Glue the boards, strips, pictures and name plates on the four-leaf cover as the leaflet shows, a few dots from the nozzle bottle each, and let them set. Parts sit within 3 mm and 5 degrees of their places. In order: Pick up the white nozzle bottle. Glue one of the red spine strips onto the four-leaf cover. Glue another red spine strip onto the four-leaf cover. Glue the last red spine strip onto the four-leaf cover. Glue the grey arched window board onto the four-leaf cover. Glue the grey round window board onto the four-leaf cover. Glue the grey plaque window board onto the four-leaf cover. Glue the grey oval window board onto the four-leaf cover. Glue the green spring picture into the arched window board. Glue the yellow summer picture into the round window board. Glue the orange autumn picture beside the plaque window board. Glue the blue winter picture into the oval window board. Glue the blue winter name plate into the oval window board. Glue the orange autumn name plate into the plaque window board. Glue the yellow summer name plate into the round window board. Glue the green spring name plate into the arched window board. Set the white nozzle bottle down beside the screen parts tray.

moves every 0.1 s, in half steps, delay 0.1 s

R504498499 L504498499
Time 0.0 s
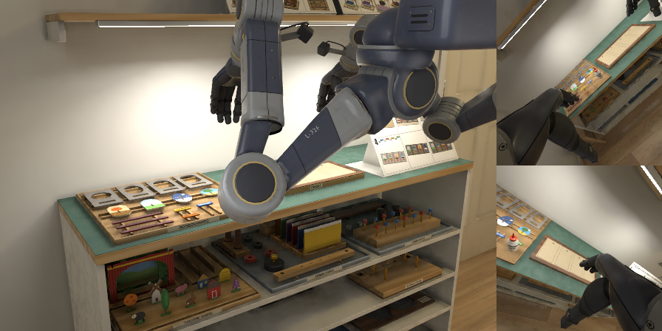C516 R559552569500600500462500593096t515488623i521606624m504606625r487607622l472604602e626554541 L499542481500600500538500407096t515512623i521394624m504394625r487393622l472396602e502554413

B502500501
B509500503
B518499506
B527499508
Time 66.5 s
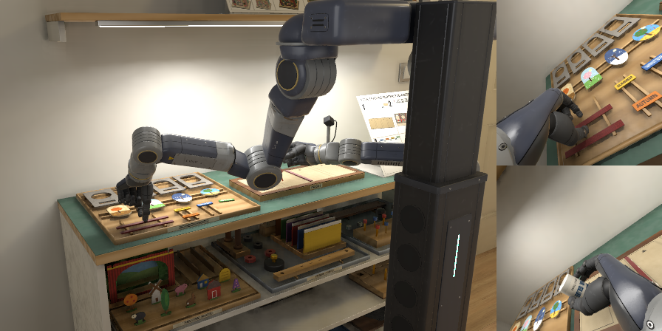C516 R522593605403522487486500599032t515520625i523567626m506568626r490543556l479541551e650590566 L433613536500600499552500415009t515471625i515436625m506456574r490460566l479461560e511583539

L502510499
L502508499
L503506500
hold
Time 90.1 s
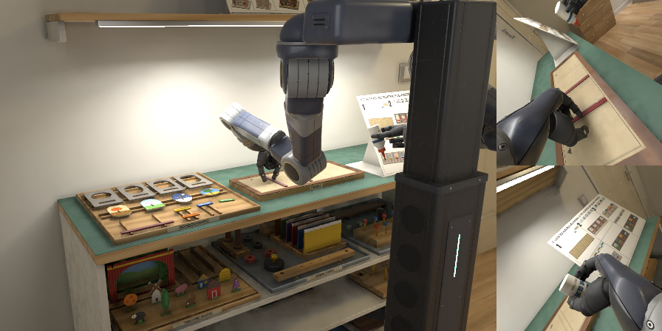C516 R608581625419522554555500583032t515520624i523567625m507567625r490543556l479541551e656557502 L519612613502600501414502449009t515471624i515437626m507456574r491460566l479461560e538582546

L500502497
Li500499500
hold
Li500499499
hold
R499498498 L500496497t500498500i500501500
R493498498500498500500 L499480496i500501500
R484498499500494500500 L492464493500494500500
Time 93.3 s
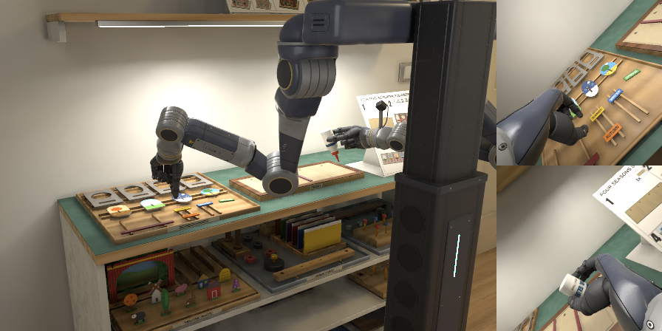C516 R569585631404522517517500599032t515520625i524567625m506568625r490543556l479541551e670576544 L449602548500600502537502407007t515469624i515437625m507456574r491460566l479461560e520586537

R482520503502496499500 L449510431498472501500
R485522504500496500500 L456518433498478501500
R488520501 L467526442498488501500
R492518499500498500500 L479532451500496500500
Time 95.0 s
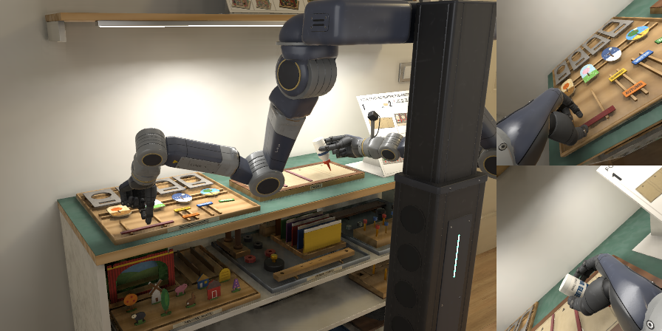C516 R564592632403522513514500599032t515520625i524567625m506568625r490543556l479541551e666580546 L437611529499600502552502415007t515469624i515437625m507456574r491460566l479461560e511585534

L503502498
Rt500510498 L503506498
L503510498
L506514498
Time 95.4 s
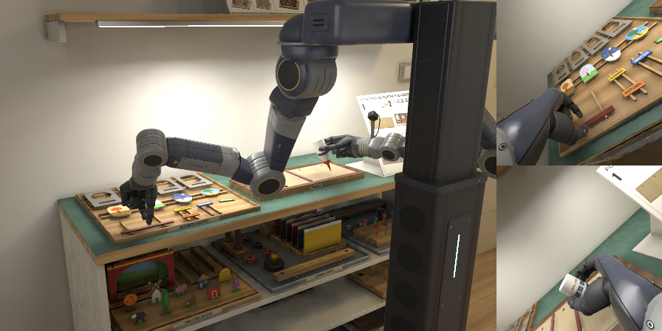C516 R564592632403522513514500599032t515520625i524567625m506568625r490543556l479541551e666580546 L437612529499600502552502415007t515469624i515437625m507456574r491460566l479461560e512586534

L504514499
L502512499
L502510499
L502508499
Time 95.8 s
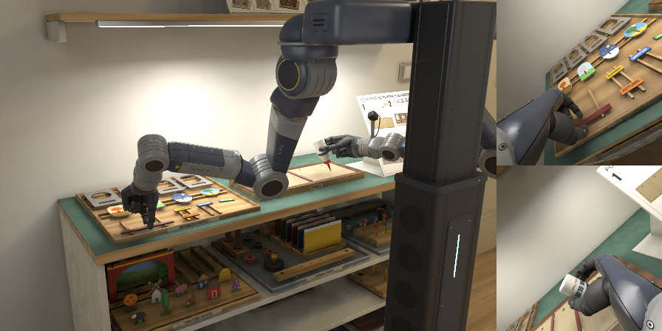C516 R564592632403522513514500599032t514520625i524567625m506568626r490543556l479541551e666580546 L437615529499600502552502415007t515469624i515437625m507456574r491460566l479461560e514587533

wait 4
L500500497
hold
L502502499
hold
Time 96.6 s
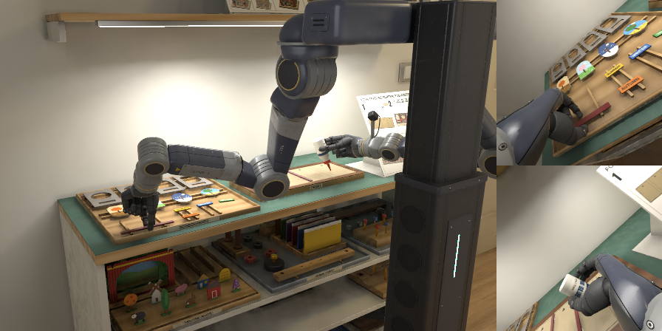C516 R564592632403522513514500599032t514520625i524567625m506568626r490543556l479541551e666580546 L437616528499600502552502415007t515468624i515437625m507456574r491460566l479461560e514587533

Rt502510498 L502502499
Lt500501500
L502502499
hold
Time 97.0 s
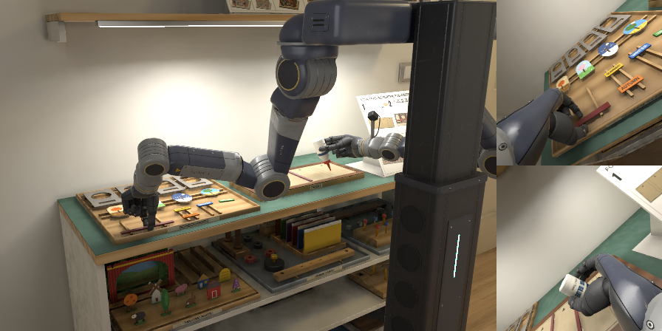C516 R564592632403522513514500599032t515520624i524567625m506568626r490543556l479541551e666580546 L437616529499600502552502415007t515468624i515437625m507456574r491460566l479461560e514587532

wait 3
Lt499502500
Lt499502501
hold
Lt499503501
R502500499
R502504499
R502508499
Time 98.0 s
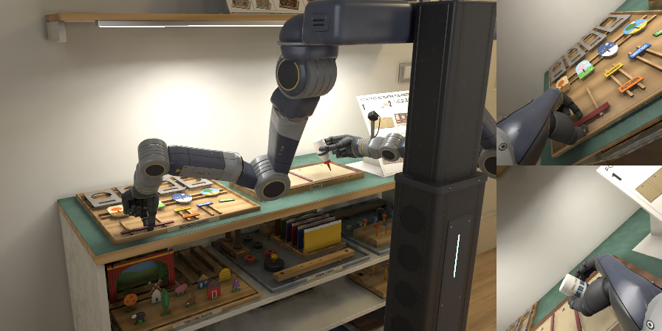C516 R564593632403522513514500599032t515520624i524567625m506568626r490543556l479541551e666580546 L437617529499600502552502415007t515468625i515437625m507456574r491460566l479461560e514587532

R501510502
R501510502
R503508500
R502506499 Lt499503500
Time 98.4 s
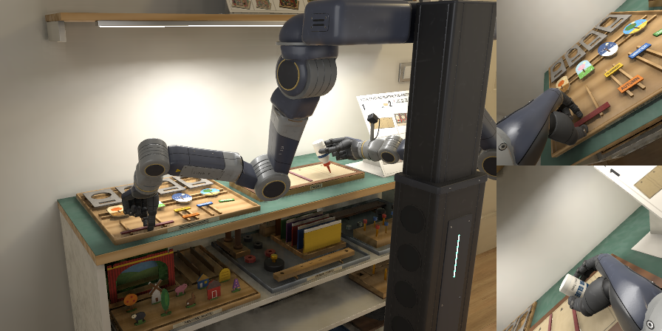C516 R564595633403522513514500599032t515520624i524567625m506568626r490543556l479541551e665580546 L437617529499600502552502415007t515468624i515437625m507456574r491460566l479461560e514587532

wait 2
Lt500504500
Lt500504501
hold
R502494499 Lt499504501
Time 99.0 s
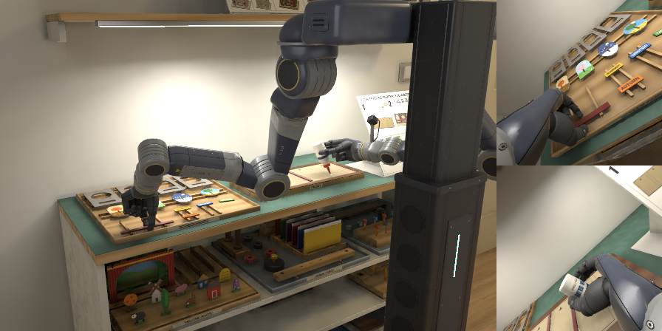C516 R564596633403522513514500599032t515520624i524567625m506568626r490543556l479541551e665580546 L437617529499600502552502415007t515469624i515437625m507456574r491460566l479461560e514587532

R500484503
R493482510
R483488525
R479496538
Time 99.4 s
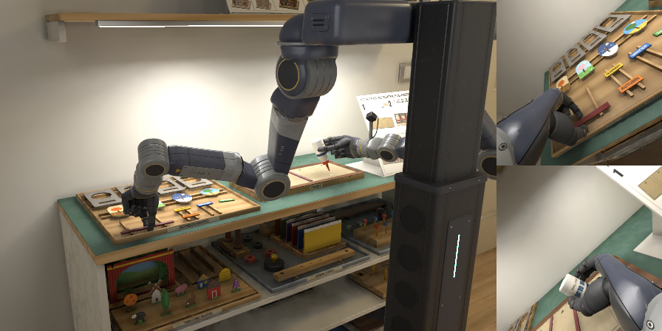C516 R562593636403522513514500599032t515520624i524567625m506568626r490543556l479541551e665581551 L437617529499600502552502415007t515468624i515437625m507456574r491460566l479461560e514587532

R475498543 Lt499505501
R474500542
R476500535
R485504526
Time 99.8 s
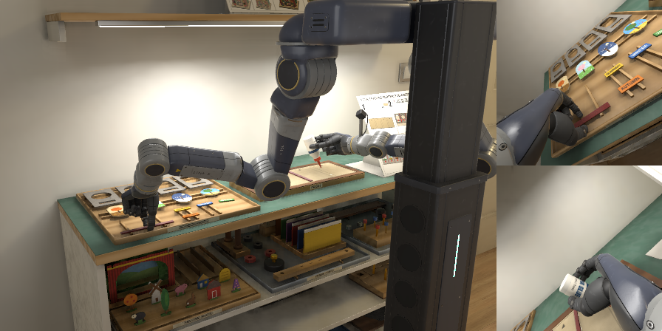C516 R556593645403522513513500599032t515520624i524567625m506568626r490543556l479541551e661584562 L437617529499600502552502415007t515469624i515437625m507456574r491460566l479461560e514587532

R492512513 Lt500504501
R500514503
hold
hold
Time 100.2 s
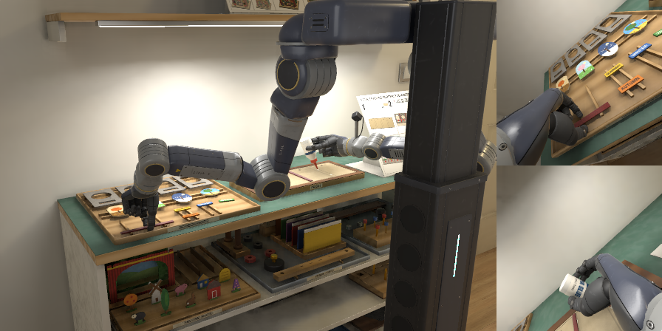C516 R555596647403522513514500599032t515520624i524567625m506568626r490543556l479541551e659585563 L437617529499600502552502415007t515469624i515437625m507456574r491460566l479461560e514587532

hold
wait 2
R502494499
R500486500
R496484505 Lt499505501
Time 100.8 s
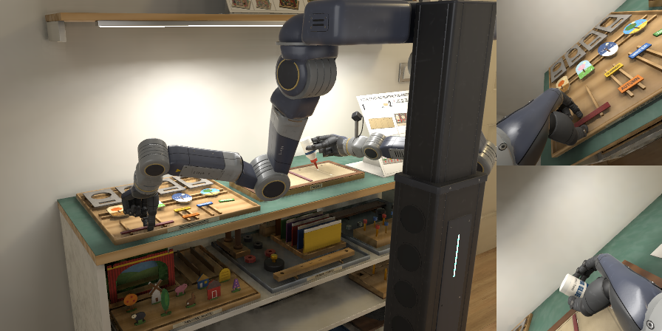C516 R555595648403522513514500599032t515520624i524567625m506568626r490543556l479541551e659585563 L437617529499600502552502415007t515469624i515437625m507456574r491460566l479461560e514587532

R488488517
R483494525
R483502525
R490508520
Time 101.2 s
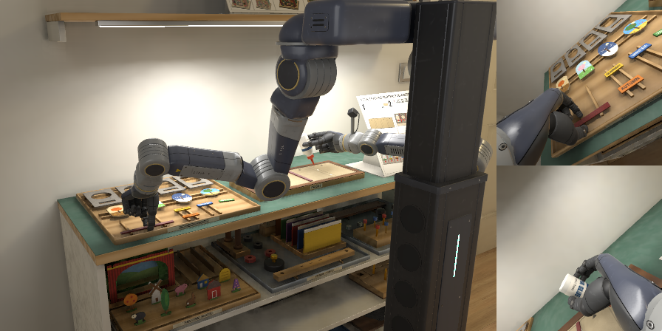C516 R552593652403522513513500599032t515520624i524567625m506568626r490543556l479541551e658585568 L437617529499600502552502415007t515469625i515437625m507456574r491460566l479461560e514587532

R496510508
R502508499
R503504498
hold
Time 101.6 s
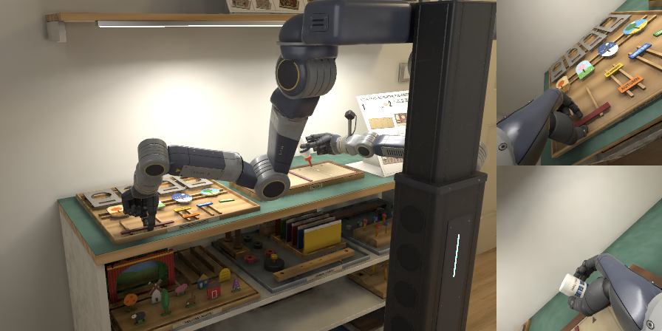C516 R551596654403522513514500599032t515520624i524567625m506568626r490543556l479541551e656586570 L437617529499600502552502415007t515469625i515437625m507456574r491460566l479461560e514587532

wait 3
R500496497 Lt500505500
R500490497
R502484496
R503484498
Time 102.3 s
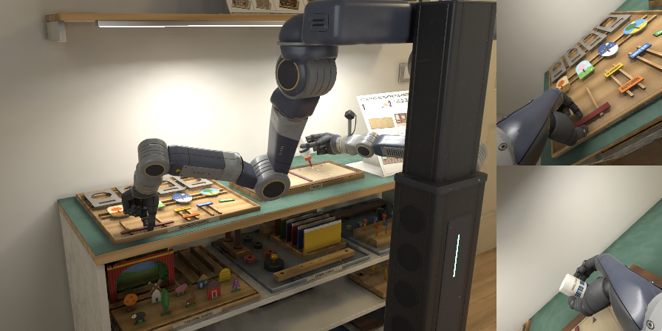C516 R551594654403522513514500599032t515520624i524567625m506568626r490543556l479541551e656586570 L437617529499600502552502415007t515469624i515437625m507456574r491460566l479461560e514587532

R503488498
hold
Lt500505501
R502498499
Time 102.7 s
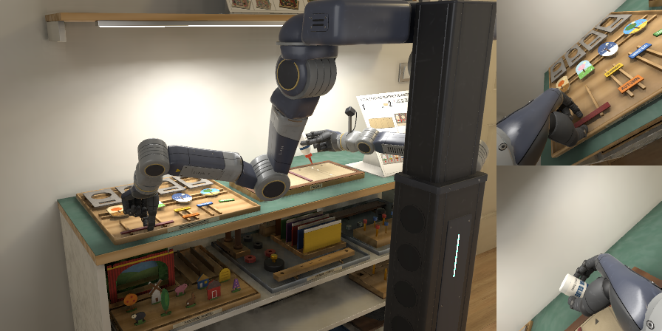C516 R551593654403522513514500599032t515520624i524567625m506568626r490543556l479541551e657586571 L437617529499600502552502415007t515469624i515437625m507456574r491460566l479461560e514587532

Lt499505502
Lt500499501i501504500
L502498496t500497500
Lt500495500i500504500
Lt500495500i500504500
Li500504500
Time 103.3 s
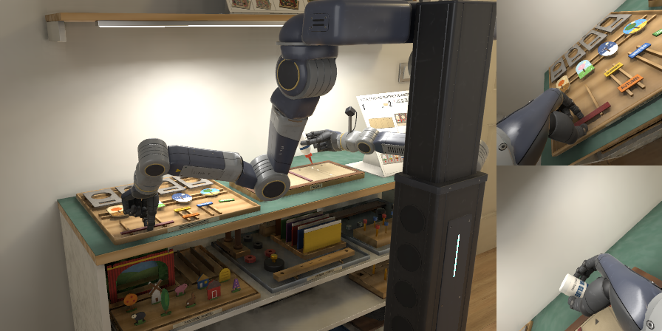C516 R551593654403522513514500599032t515520624i524567625m506568626r490543556l479541551e657586571 L438616528499600502552502415002t515466624i516441625m507456574r491460566l479461560e514587532

Lt500498499i500502499
Lt500496498i500503498m500501498r500500498l500500498
Lm500500497r500500497
Lt501494499i501505499l500500497
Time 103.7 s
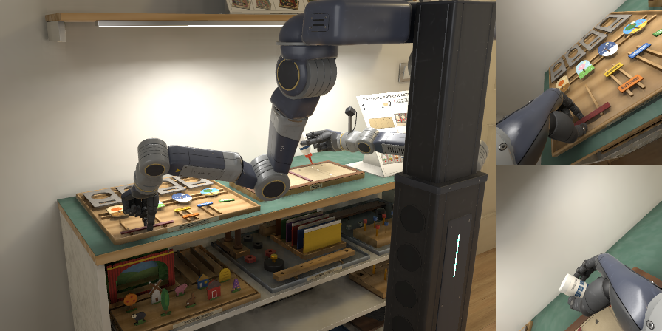C516 R551593654403522513514500599032t515520624i524567625m506568626r490543556l479541551e656586571 L437616528499600502552502415001t515465624i516442625m507456573r491460565l479461559e514587532

Lm500500497r500500497
hold
Lt500495499m500500498r499499498l500499498
hold
hold
